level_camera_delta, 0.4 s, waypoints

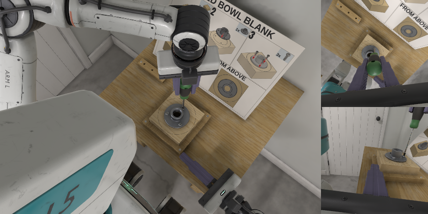R 35 789 115, -68 17 71, 72 0 70, 0. L 35 622 273, 0 100 0, 100 0 8, 31. Base. Camera 1641, -5 94 34, 100 5 0

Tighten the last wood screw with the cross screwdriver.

R500500500 L499511500499532500469 B500500500
